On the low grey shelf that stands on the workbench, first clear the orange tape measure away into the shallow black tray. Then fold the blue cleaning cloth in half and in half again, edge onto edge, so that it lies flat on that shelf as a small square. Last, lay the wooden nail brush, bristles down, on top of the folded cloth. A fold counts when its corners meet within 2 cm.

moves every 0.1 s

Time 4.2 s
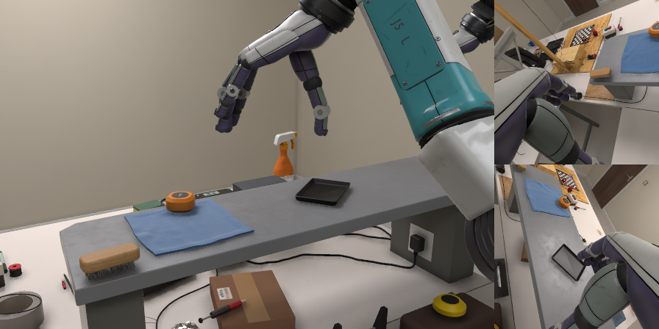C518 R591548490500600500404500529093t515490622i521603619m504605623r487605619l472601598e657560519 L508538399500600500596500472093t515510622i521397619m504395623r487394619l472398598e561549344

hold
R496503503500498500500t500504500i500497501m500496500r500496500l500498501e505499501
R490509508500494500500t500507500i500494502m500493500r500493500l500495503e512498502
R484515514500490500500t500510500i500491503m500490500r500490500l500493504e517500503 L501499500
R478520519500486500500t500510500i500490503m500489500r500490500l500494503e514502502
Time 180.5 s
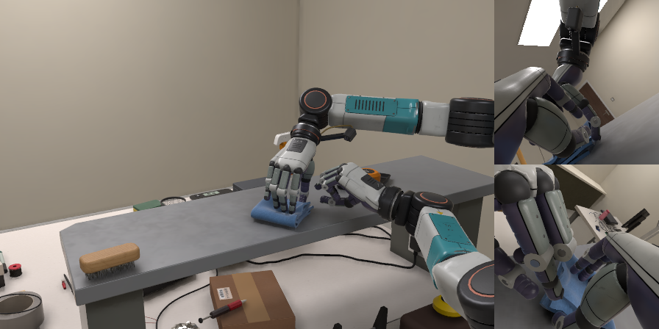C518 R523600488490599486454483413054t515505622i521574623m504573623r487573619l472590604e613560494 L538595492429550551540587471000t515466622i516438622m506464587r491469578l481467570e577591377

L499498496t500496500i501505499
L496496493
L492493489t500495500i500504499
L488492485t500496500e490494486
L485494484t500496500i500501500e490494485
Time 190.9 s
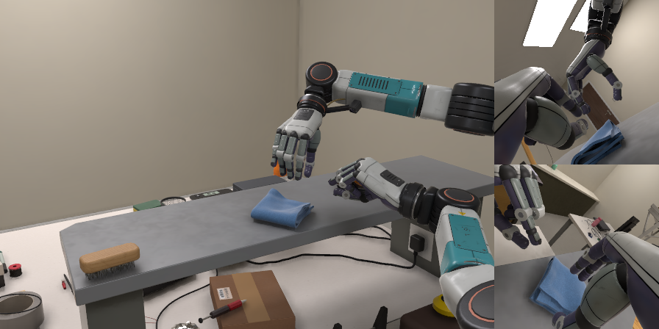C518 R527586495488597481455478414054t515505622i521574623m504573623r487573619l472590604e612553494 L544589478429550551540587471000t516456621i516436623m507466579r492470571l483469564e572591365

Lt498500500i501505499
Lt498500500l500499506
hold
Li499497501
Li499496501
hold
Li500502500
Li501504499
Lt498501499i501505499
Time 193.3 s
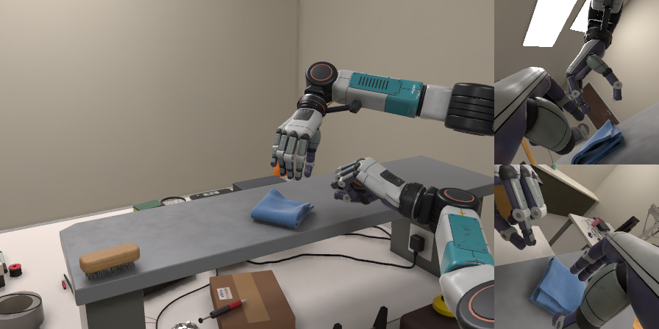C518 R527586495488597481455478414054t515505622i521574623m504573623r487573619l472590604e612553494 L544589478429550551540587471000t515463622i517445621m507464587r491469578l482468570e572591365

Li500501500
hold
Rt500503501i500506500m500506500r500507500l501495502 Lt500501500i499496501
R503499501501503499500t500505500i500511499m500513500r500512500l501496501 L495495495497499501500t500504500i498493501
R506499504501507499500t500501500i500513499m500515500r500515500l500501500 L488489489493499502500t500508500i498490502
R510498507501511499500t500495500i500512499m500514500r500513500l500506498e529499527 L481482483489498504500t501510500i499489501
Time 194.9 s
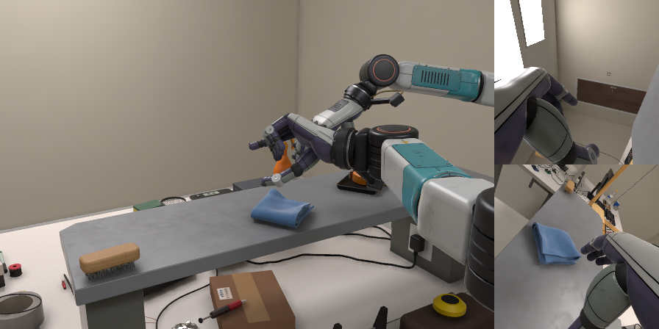C518 R544584510490599498406490466093t512482617i522613614m504614618r487615614l472609593e650551517 L504566450412548505526555421037t515491622i515414623m507464587r491469578l482468570e561555346

R514499511501518498500 L465489483483497506500
R514500512502518498500 L465490484483497506500
R515500513502518498500 L466490484483498507500e502478503
R517502513502518497500 L466490483483498507500e503479502
R518501513502517497500 L465489482483498506500
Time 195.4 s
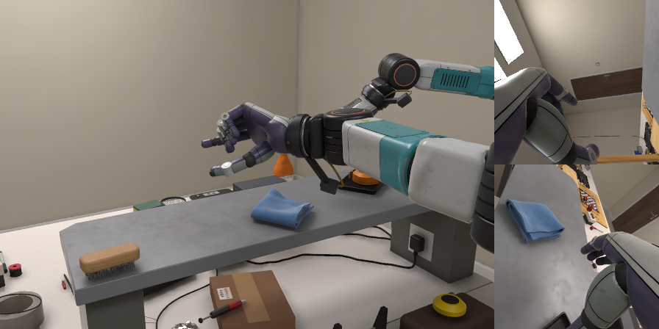C518 R553584517495600504400495500093t515481617i522613614m504614618r487615614l472609593e660549519 L484560441407535486525530408037t515491622i515414623m507464587r491469578l482468570e562544347

R518503514502517497500 L465490483483497506500
R517503515501518498500 L465490483483497507500
R517503515501518498500 L468491484484498506500
R518504514502518497500 L471491485486498505500
R517504513502517497500e507496500 L477493489489499504500
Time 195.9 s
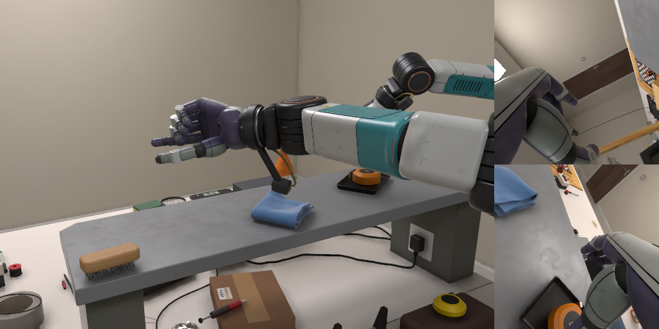C518 R563587525501600507406498533093t515481617i522613614m504614618r487615614l472609593e666550520 L466555431405519474527505404037t515491622i515414623m507464587r491469578l482468570e563539352

R515505512502515497500 L484496492492499503500
R512503510501512498500 L492497495496499502500
R509503507501509499500
R506501503501505499500
L500500500
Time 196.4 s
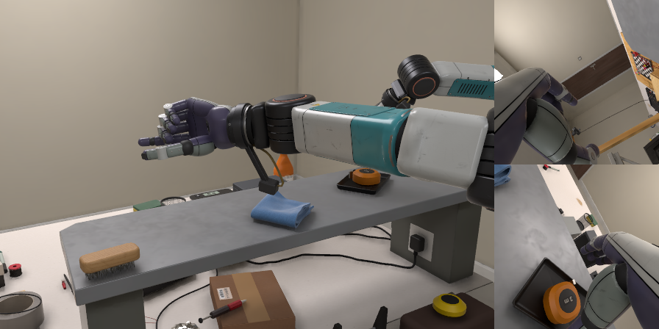C518 R568588529505599509413500549093t515481617i522613614m504614618r487615614l472609593e669549520 L463554430405515472528500404037t515491622i515414623m507464587r491469578l482468570e564539355

R500499500
R499499500500500500500
R500500500
R501508499
R501518500
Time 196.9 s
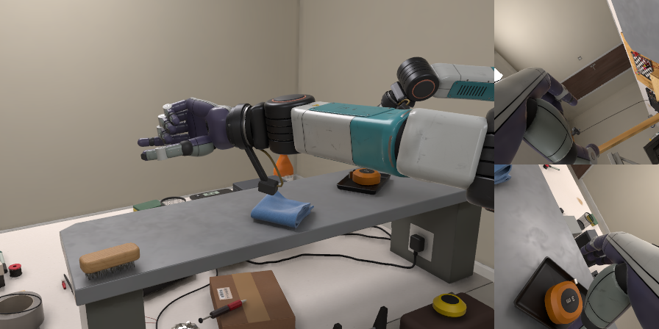C518 R568591529505599509413500549093t515481617i522613614m504614618r487615614l472609593e669549520 L463554430405515472528500404037t515491622i515414623m507464587r491469578l482468570e564539355

R501523501500501500500
R500522500
R500520499
R501517500
R501510500
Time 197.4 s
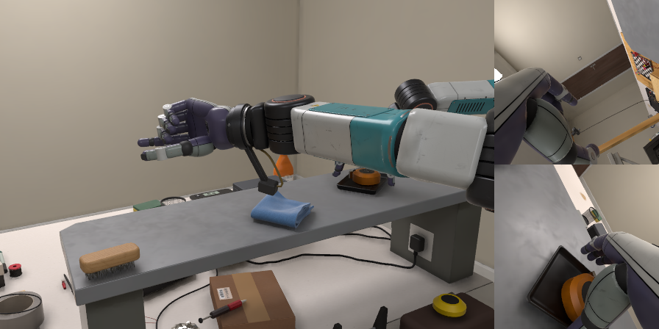C518 R568602530505599509413500550093t515481617i522613614m504614618r487615614l472609593e669552521 L463554430405515472528500404037t515491622i515414623m507464587r491469578l482468570e564539355

R501504500
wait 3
R500499500
Rt500502501i500495502m500498501r500498501l500498501
Rt500505504i500492505m500494504r500494504l500495503
Rt500509505i500490505m500491505r500491505l500493505
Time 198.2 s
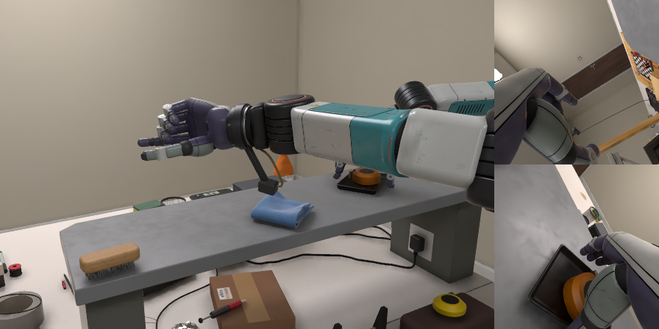C518 R568602530505599509413500550093t515483618i522609616m504612619r487613615l472607594e669553521 L463554430405515472528500404037t515491622i515414623m507464587r491469578l482468570e564539355

Rt500510504i500490504m500489504r500490504l500492505
Rt500508502i500490503m500489502r500489502l500492505
Rt500505501i500502500m500489501r500490501l500493504
Rt500504500m500495500r500495500
Rt500499499i500503499m500499500r500499500l500499500
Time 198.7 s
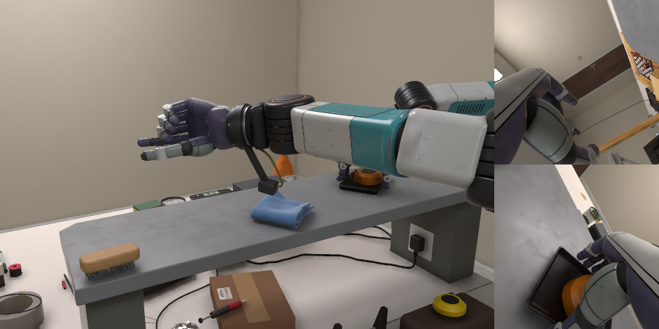C518 R567602530505599509413500550093t515492622i522603619m504599623r487597620l472596601e669553521 L463554430405515472528500404037t515491622i515414623m507464587r491469578l482468570e564539355

Rt500507501i499496501m500498501
Rt500514502i499492502m500495501
Rt500515502l500501500
Rt500518503i500491503m500490500r500498500l500499501
Rm500489500r500496500l500497502
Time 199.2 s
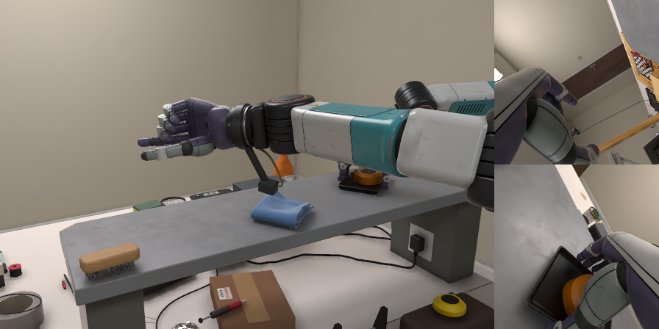C518 R568602529505599509413500550091t515495622i521600620m504600623r487598619l472597601e669553521 L463554430405515472528500404037t515491622i515414623m507464587r491469578l482468570e564539355

Ri500492502
Rm500490500
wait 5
R499501499
R496501496
R491501493500499500500
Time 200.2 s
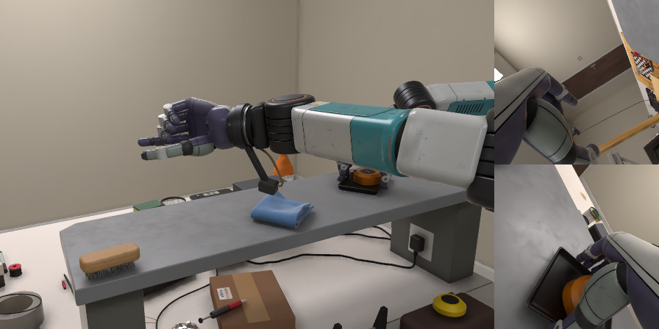C518 R566602529505599509413500550090t514494623i521598621m504599623r487595619l472594603e668553521 L463554430405515472528500404037t515491622i515414623m507464587r491469578l482468570e564539355

R484500490500498500500
R480500487500497500500
R476501484500497500500
R474501484500498500500 L500500501
R474501484500498500500i500495502e474495494
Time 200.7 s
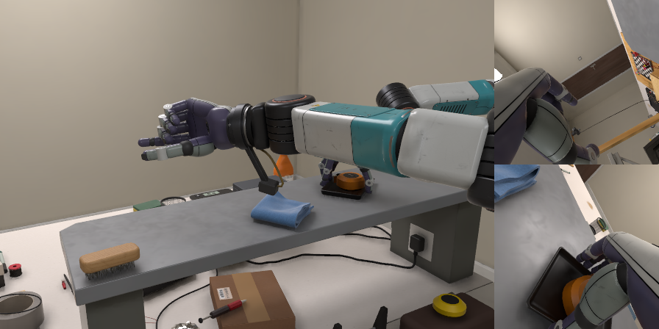C518 R554602521505599509411500546090t514493623i521598621m503599623r487595619l472594603e657552519 L463554430405515472528500404037t515491622i515414623m507464587r491469578l482468570e564539355

R474501484500497500500 L500499500
R474500484500497500500 L500499500
R476501485500498500500
R480501486500498501500 L500500498
R485500489500498501500
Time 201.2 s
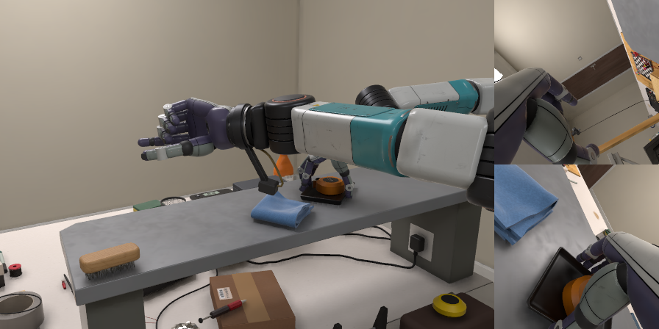C518 R542602514504600509409500542090t514494623i521598621m503599623r487595619l472594603e644550515 L463554430405515472528500404037t515491622i515414623m507464587r491469578l482468570e564539355

R492500494
L500499501
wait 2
R500501500t501512502i500497501m501494501
Rt500503500i500499500m500499500
Rt500499500i500501500m500501500r500501500
Rl500501500
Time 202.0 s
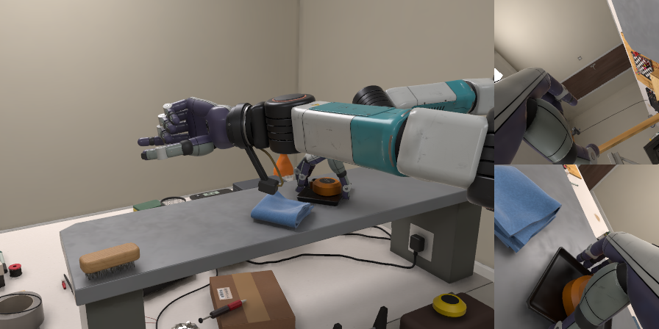C518 R541602513504600509409500542093t514492622i521599620m504600623r487595619l472594603e643550514 L463554430405515472528500404037t515491622i515414623m507464587r491469578l482468570e564539355

Rt500500499i500501500m500501500r500502500l500501499
Rt500500499i500501500m500501500r500502500l500502499
Rt500497498i500504499m500504500r500505500l500503498
Rt500491495i500510495m500509497r500508500l500507496
Rt503488494i500512494m500512495r500517495l500510494
Rt499492496i501510494m500509496
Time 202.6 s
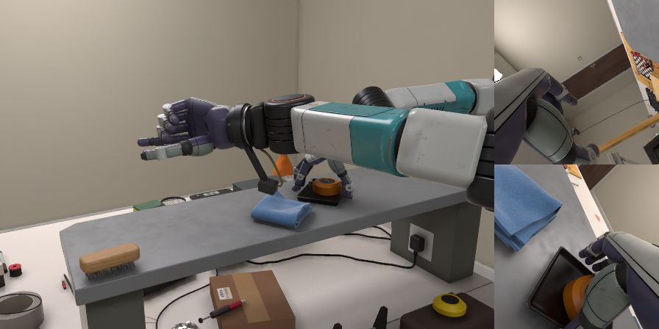C518 R541602513504600509409500542093t515483618i521609617m503609620r487605619l472601599e643550514 L463554430405515472528500404037t515491622i515414623m507464587r491469578l482468570e564539355

Rt500497499i501505497r500508496l500505496
Rt499501501i500500499l500505496
Rt501502501i500498500
Rm501500500l500502499
Ri500499500l500501500
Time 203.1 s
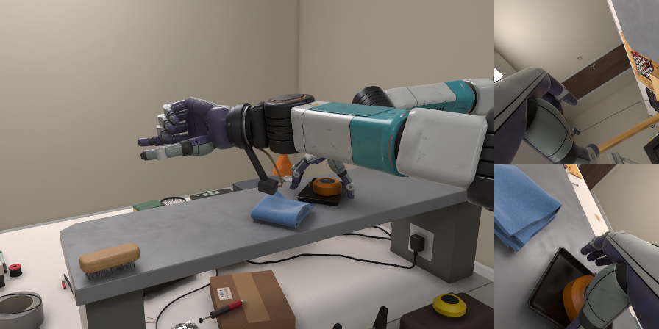C518 R541602513504600509409500542093t515482617i521612614m504613618r487613615l472609593e643550514 L463554430405515472528500404037t515491622i515414623m507464587r491469578l482468570e564539355

hold
R501495500
R501483500
R501469500
R504458500e502483499
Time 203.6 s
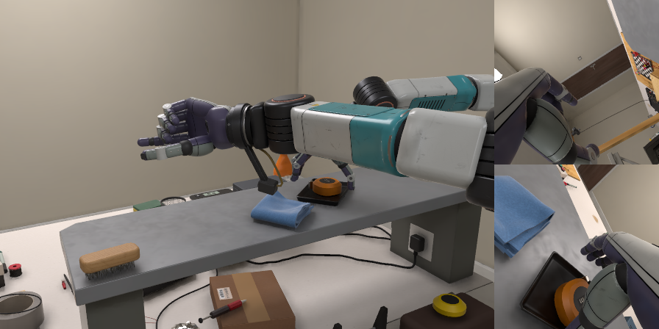C518 R541595513504600509409500542093t516482617i521611614m504613618r487613615l472609593e643548514 L463554430405515472528500404037t515491622i515414623m507464587r491469578l482468570e564539355

R511452501500500501500e510480501
R524453504501499505500
R535458507501498508500
R541462508501499508500
R544463507501499508500 L502499500
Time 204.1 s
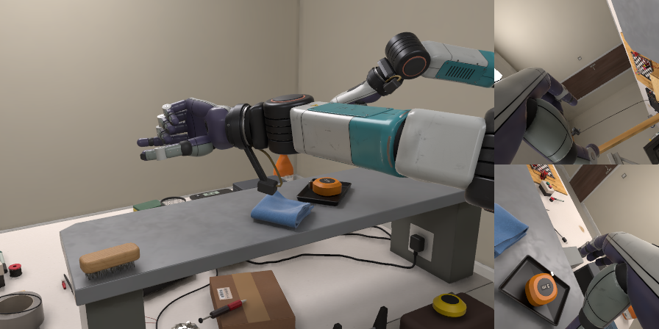C518 R554572516494599510409490540093t516482617i521611614m504613618r487613615l472609593e659543518 L463554430405515472528500404037t515491622i515414623m507464587r491469578l482468570e564539355

R543463507501498509500
R542464507501498509500 L499500499
R541465507501499508500 L500500499
R541465507501499508500
R539467507501498508500
